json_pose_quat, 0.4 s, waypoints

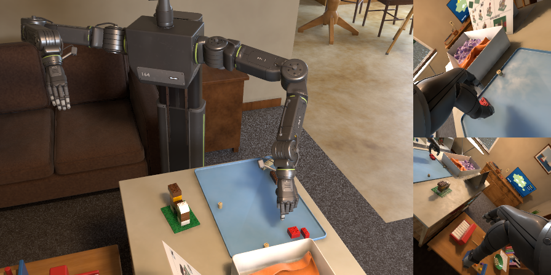R 440 -225 358, 0 0 -100, 79 61 0, 81, tips 13 -10 103, 18 89 104, 3 90 105, -11 90 102, -24 88 86. L 492 541 88, 1 -1 -100, -95 -31 0, 26, tips 13 -13 104, 13 -66 105, 5 -37 63, -8 -34 56, -18 -33 50. Base. Camera 1500 554 1054, -80 -21 -57, -26 96 1
{"right": {"position": [0.440, -0.225, 0.358], "rotation": [0.000, -0.442, -0.897, 0.000], "gripper": 0.081, "thumb": [0.013, -0.010, 0.103], "index": [0.018, 0.089, 0.104], "middle": [0.003, 0.090, 0.105], "ring": [-0.011, 0.090, 0.102], "little": [-0.024, 0.088, 0.086]}, "left": {"position": [0.492, 0.541, 0.088], "rotation": [0.001, 0.811, -0.586, 0.005], "gripper": 0.026, "thumb": [0.013, -0.013, 0.104], "index": [0.013, -0.066, 0.105], "middle": [0.005, -0.037, 0.063], "ring": [-0.008, -0.034, 0.056], "little": [-0.018, -0.033, 0.050]}, "base": [0.000, 0.000, 0.000]}

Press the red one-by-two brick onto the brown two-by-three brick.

{"right": {"middle": [0.003, 0.089, 0.105]}, "left": {"position": [0.490, 0.623, 0.058], "rotation": [-0.002, 0.873, -0.488, 0.001], "gripper": 0.027, "thumb": [0.013, -0.012, 0.104], "index": [0.013, -0.067, 0.105], "middle": [0.005, -0.036, 0.063], "little": [-0.018, -0.033, 0.051]}}
